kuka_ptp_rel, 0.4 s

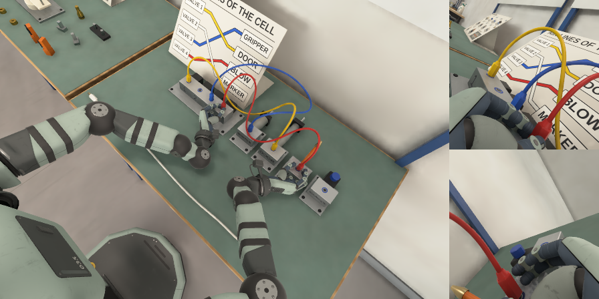R joints 83 32 71 84 17 86 35, 685 -244 64, 99 4 -14, 4 -100 0, 25, tips 13 21 104, 20 58 105, 4 59 105, -8 34 55. L joints 77 8 74 69 11 94 27, 684 79 61, 99 -9 -11, -9 -99 -4, 6, tips 16 -32 103, 15 -50 105, 6 -51 106, -8 -36 47. Torso joints 674. Base. Camera 292 -237 738, 37 26 -89, 68 -73 7

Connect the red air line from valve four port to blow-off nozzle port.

R: PTP_REL {A1 -0.70, A2 2.31, A3 6.38, A4 1.92, A5 3.85, A6 -1.55, A7 -4.67}
R: GRIP(25.2)
R: SET_middle({middle_x 0.5, middle_y -1.2, middle_z -0.6})
L: PTP_REL {A1 0.01, A2 0.03, A3 0.00, A4 0.08, A5 0.00, A6 0.05, A7 0.01}
L: GRIP(0.0)
